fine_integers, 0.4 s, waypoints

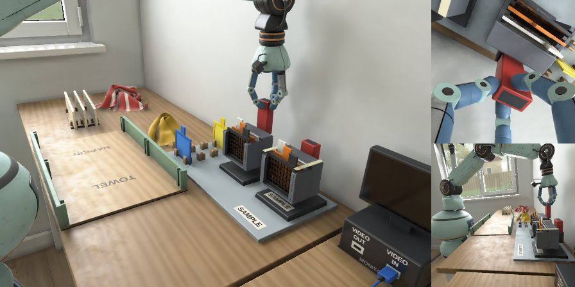R 625 -241 203, 6 -1 -100, 19 98 0, 17, tips 0 -13 146, 16 9 146, -16 9 146. Base. Camera -48 -741 462, 63 65 -41, 72 -69 2
62479,-24121,20298,2965,30673,-31,1719,0,-1332,14570,1611,901,14618,-1563,894,14576,0,0,0

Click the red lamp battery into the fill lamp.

62513,-24110,18182,2966,30658,-32,255,0,706,13391,-1285,-628,12614,1129,-529,12683,7,-2,0
